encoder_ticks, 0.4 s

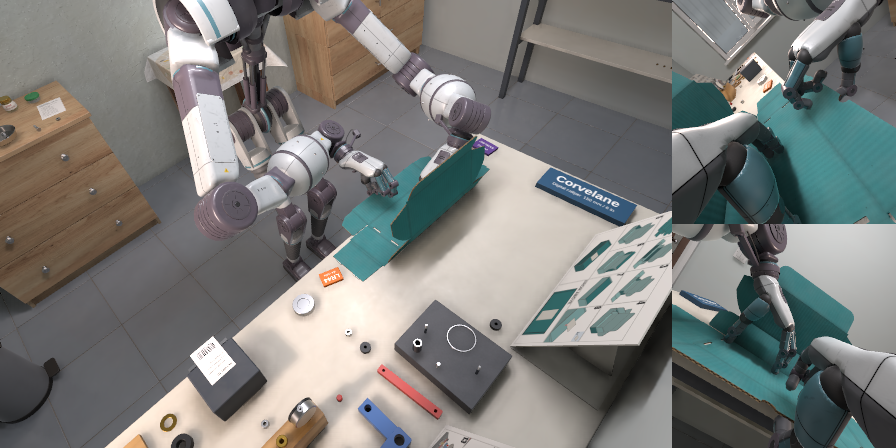R joints 75 34 -112 129 -23 -105 107, 512 -27 12, 53 -5 -85, 84 -7 53, 23, tips 24 28 134, 25 87 135, 9 55 93. L joints 49 28 -35 100 68 -81 -57, 639 51 20, 14 -3 -99, 8 100 -2, 111, tips 20 6 154, 29 -123 155, 6 -127 155. Torso joints 512. Base. Camera 1032 -675 907, -49 41 -77, 73 67 -10
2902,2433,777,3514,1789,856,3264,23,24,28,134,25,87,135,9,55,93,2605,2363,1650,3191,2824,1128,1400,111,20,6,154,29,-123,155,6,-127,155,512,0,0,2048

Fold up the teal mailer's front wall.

2931,2434,772,3523,1752,838,3253,22,24,30,133,25,88,135,9,55,93,2604,2361,1639,3182,2808,1129,1399,97,21,1,155,30,-120,155,6,-128,155,512,0,0,2048
